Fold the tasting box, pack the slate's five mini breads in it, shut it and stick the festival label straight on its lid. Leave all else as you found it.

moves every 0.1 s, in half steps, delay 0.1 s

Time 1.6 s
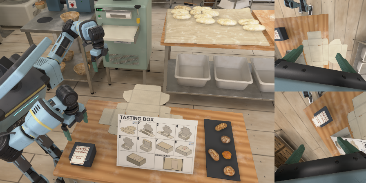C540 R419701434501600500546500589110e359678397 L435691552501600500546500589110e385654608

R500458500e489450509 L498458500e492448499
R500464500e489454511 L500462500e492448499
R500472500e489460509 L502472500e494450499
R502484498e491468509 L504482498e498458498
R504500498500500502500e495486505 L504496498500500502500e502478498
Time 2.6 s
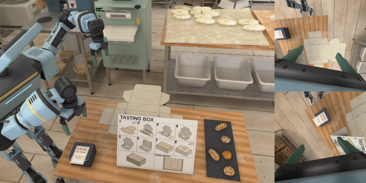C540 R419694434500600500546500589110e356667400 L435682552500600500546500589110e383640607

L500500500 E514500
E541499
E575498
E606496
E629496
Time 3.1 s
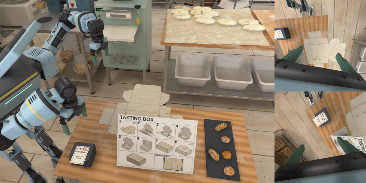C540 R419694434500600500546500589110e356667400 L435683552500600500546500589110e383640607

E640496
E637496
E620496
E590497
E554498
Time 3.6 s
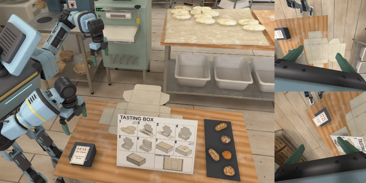C540 R419694434500600500546500589110e356667400 L435683552500600500546500589110e383640607

hold
hold
hold
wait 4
B499501499
B497504497
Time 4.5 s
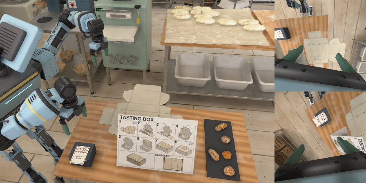C540 R419694434500600500546500589110e356667400 L435683552500600500546500589110e383640607

B495506494
B492509492
B490511490
B488514488
B486517486
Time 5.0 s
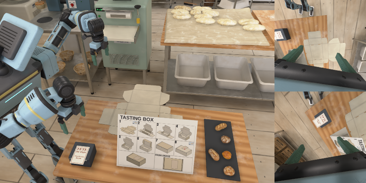C540 R416694437500600500549500587110e351667405 L436682553500600500549500587110e385640611

B484519484
B482521482
B481523480
B479525478
B477527476
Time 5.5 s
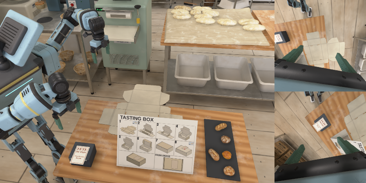C540 R409694444500600500555500584110e341667417 L436682559500600500554500584110e390640621

B475530474
B474532473
B473533471
B472534470
B471536469
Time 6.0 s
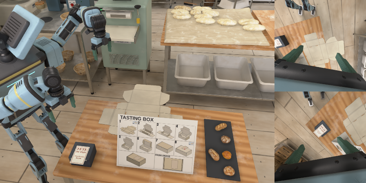C540 R398693455500600500563500578110e328667435 L437682567500600500563500578110e398640633

B469537468
B468538467
B468539466
B468540466
B467541465
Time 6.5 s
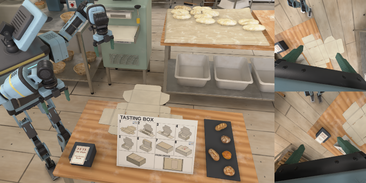C540 R387693470500600500572500569110e316667459 L440682576500600500572500570110e409640647

R500500500 B466541465
B466541464
B466541464
B466542464
B467541465
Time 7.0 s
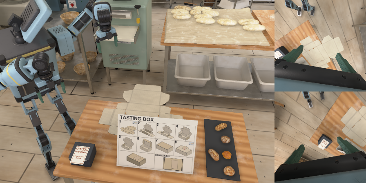C540 R377693487500600500581500559110e305667487 L444682586500600500581500559110e423640660

B467541465
B467540466
B468539466
B469538467
B469537468
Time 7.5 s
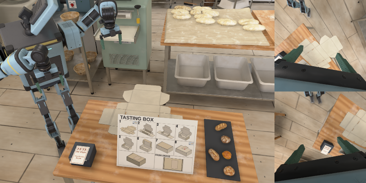C540 R371693506500600500588500548110e299667514 L449682595500600500588500548110e438640670

B470536469
B471535470
B473533471
B474531473
B475530474
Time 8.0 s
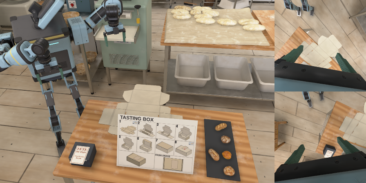C540 R367693522500600500593500538110e296667538 L455682602500600500592500538110e452640678

B477528476
B479526478
B480523480
B482521481
B484519483
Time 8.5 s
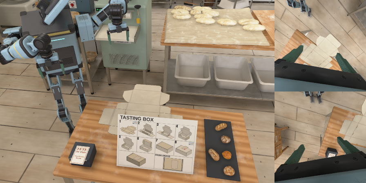C540 R365693535500600500595500530110e296667556 L460683606500600500595500530110e463640683

B486517485
B488514488
B490511490
B492509492
B494507494
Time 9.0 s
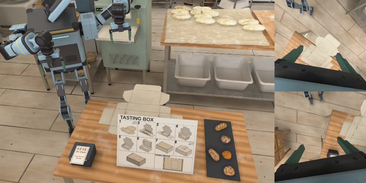C540 R364693542500600500597500525110e296667566 L462683609500600500597500525110e469640685

B497504497
hold
B500501499
B501503499
B501505498
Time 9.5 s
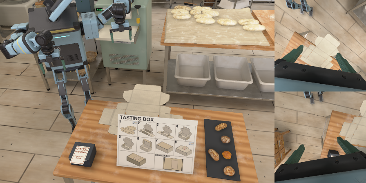C540 R364694543500600500597500524110e297667567 L463682609500600500597500524110e470640685

B501507498
B502510497
B502512496
B503513495
B503515495
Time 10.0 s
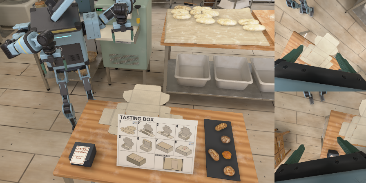C540 R368693543500600500597500523110e301667568 L467682608500600500597500523110e476640683

B504517494
B504519493
B504521493
B504522493
B505524492
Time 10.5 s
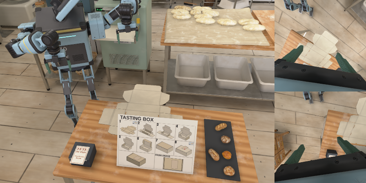C540 R375693543500600500598500521110e309667569 L476682605500600500598500521110e487640680

B506526491
B506527491
B506528490
B506530490
B507532489
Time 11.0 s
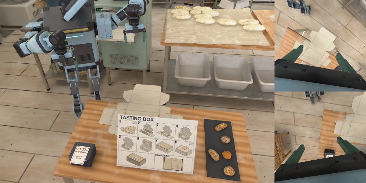C540 R385693542500600500599500517110e321667571 L488683601500600500598500518110e502640675

B507533489
B508534489
B508535488
B508536488
B508537487
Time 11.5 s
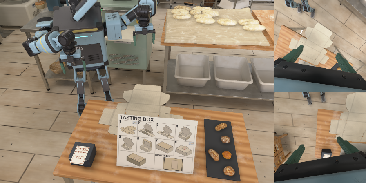C540 R398693540500600500599500513110e335667572 L504682594500600500599500513110e522640668

B508538487
B508538487
B508539487
B509540487
B509540486
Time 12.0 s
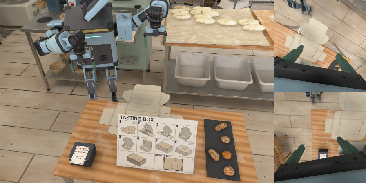C540 R413693538500600500600500508110e352667573 L521682587500600500600500508110e543640660

B509540486
B509541486
B509541486
B509541486
B509541486
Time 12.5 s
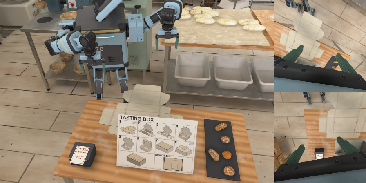C540 R429693534500600500600500503110e369667572 L539682578500600500600500503110e564640649

B509540487
B509540487
B508540487
B508540486
B508539486
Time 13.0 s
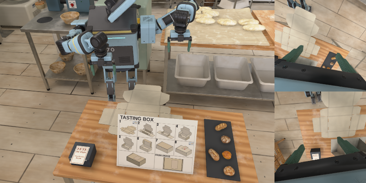C540 R444693530500600500600500498110e386667571 L556682568500600500600500498110e585640638

B509538487
B508537488
B508536488
B508535488
B508534488
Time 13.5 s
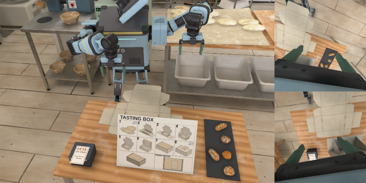C540 R458693526500600500600500493110e402667569 L572683558500600500600500493110e604640627

B507534489
B507532489
B506531489
B506529490
B506528491
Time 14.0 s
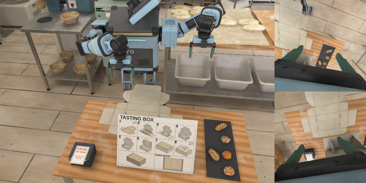C540 R469693521500600500599500489110e415667567 L585683549500600500599500489110e619640616

B506526491
B505525491
B505523492
B505521493
B504520494
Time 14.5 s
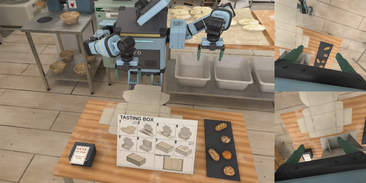C540 R478693517500600500599500486110e425667565 L594683541500600500599500486110e631640608

B503518494
R500500500 B503516494
B503514495
B503512496
B502510497
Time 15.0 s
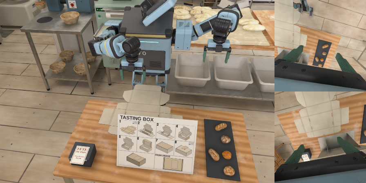C540 R484693515500600500599500484110e432667564 L601683536500600500599500484110e638640602

B502508498
B501506498
B501504498
hold
hold
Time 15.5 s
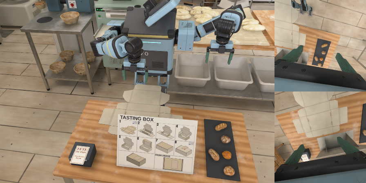C540 R486693514500600500598500483110e434667563 L603683534500600500599500483110e640640600

hold
hold
hold
hold
hold
hold
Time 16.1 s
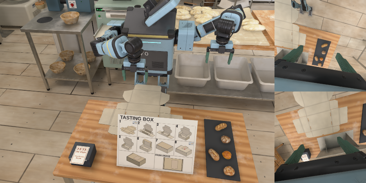C540 R486693514500600500598500483110e434667563 L603683534500600500599500483110e640640600

E491501
E469503
E438505
E405507
E377509
E358511
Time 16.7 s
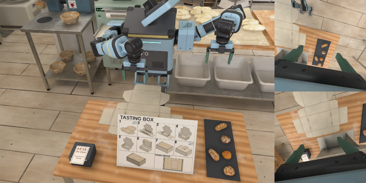C540 R486693514500600500598500483110e434667563 L603682534500600500599500483110e640640600

E347512
E348512
E358511
E379510
E408507
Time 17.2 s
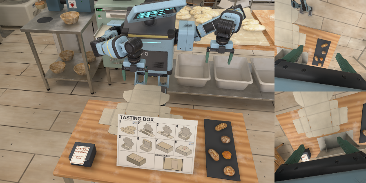C540 R486693514500600500598500483110e434667563 L603682534500600500599500483110e640640600

E443505
hold
hold
hold
hold
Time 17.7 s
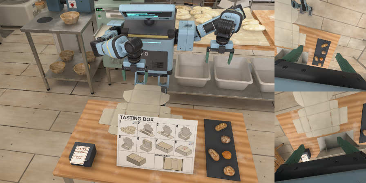C540 R486693514500600500598500483110e434667563 L603682534500600500599500483110e640640600

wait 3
L502502500
L506504499500498502500
L510510501498496502500
L516518502498494504500
L522526501498492504500e520524514
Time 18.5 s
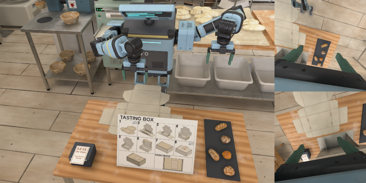C540 R486693514500600500598500483110e434667563 L605685534498600499599502486110e642643601

L526534501497488506500e522530515
L526544501497488508500e526540517
L527554503499486510500
L525562503501484510500
L521574504503484510500
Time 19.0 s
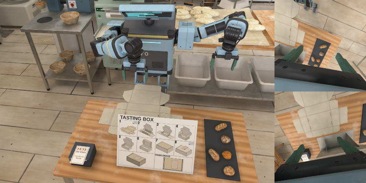C540 R486693514500600500598500483110e434667563 L612697535490599497600510498110e650656605

L512584503507484509500
L502592504509484509500e521580491
L491600505511484509500e519594488
L476606505513486507500e509592477
L460606505515490504500e502592469
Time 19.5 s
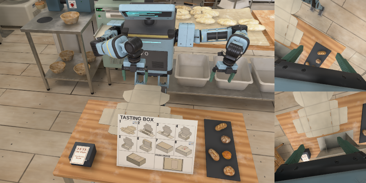C540 R486694514500600500598500483110e434667563 L611723536482598504598517514110e655678602

L444600503513494505500e493592463
L428598503512498503500e484592454
L416588502510502501500e473584445
L404584506510506499500e465582440
L396570504506508497500e458570439
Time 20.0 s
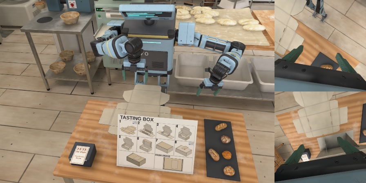C540 R486693514500600500598500483110e434667563 L591749537480597515597517516110e649702589

L392558507502510496500e452560435
L391548511499514494500e446550434
L393540513497516494500e442542434
L399532512493514493500e440530437
L405526515491514493500e440524441
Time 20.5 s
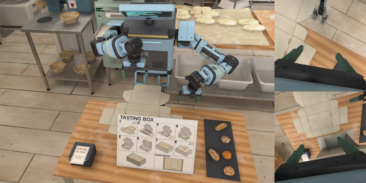C540 R486694514500600500598500483110e434667563 L562762539488598516599511504110e634715571

L413516516489516493500e439514445
L424514517489516493500e442508451
L431510516489514493500e444502456
L441508515489512493500e449500462
L451504512489512495500e456498467
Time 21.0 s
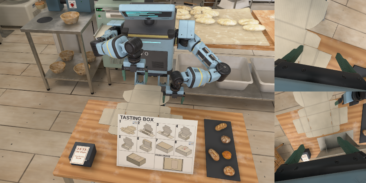C540 R486693514500600500598500483110e434666563 L542765543497600507599504490110e619717558

L461504511492510497500e465496474
L471502510492508497500e471496479
L479500507494506497500e478496485
L489502505496504498500e487498492
L494500501
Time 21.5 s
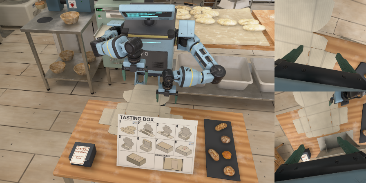C540 R486693514500600500598500483110e434667563 L535766546500600500599500483110e611716553

hold
hold
R498502504
R487514522e467498508
R471528544500500500494e430490523
R455544564e408480535
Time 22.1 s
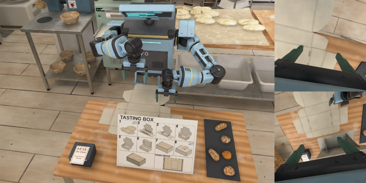C540 R484696517500600500598500483110e427666565 L535766546500600500599500483110e611716553

R447558577500500500492e399486544
R444570583e401512544
R446578585502500500495e409530543
R450588583e422542540 L500500500
R455596576502500500495e432548538
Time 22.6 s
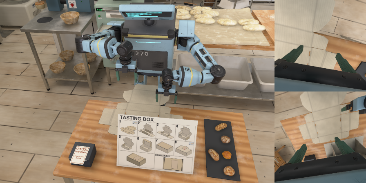C540 R470713538499600499598500483095e402670577 L534766546500600500599500483110e611716553

R462604567e440552537
R465610557502500500495e450556534
R468616548e457560531
R469622542e467562528
R474622535e475562525
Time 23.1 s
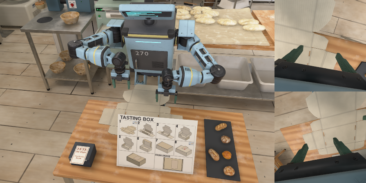C540 R460743554500600500598500483085e389685585 L534766546500600500599500483110e611716553

R481622528e484562520
R492618517e497560508
R499610506e506554499
R500588500
R500564500
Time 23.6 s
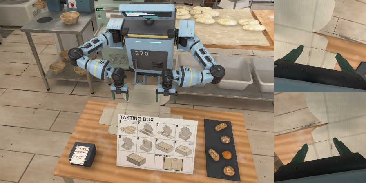C540 R457775559500600501598501483085e389700587 L534766546500600500599500483110e611716552

R500534500
hold
hold
hold
L500526502500500500489
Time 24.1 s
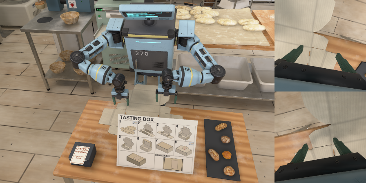C540 R457781559500600500598501483085e389703587 L534766546500600500599500483110e611716553

L500552504500500500475
L502570502
R500502500500500500512 L504572500500500500484
R502512504500500504500 L508558501502500504500
R503524506501502508500 L508540501501500510500
